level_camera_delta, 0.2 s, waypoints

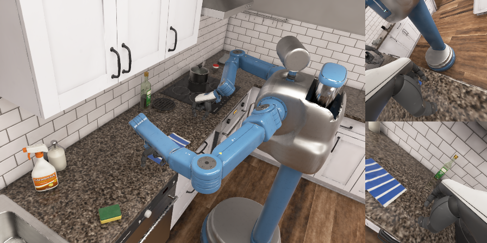R 221 990 1530, -4 100 -1, -90 -3 44, 21, tips 21 36 176, 22 96 178, 9 62 105, -14 57 94, -30 55 85. L -46 1019 1075, -19 98 -3, -89 -19 -42, 56, tips 21 -14 177, 21 -119 178, 9 -62 105, -14 -57 93, -31 -56 84. Camera 2037, 6 56 82, 99 -11 0

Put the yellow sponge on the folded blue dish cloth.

R527478556500497503499t500499500i500499500m500500500r500500500l500500500 L466492447504464497501t500499500i500500500m500500499r500500500l500500500
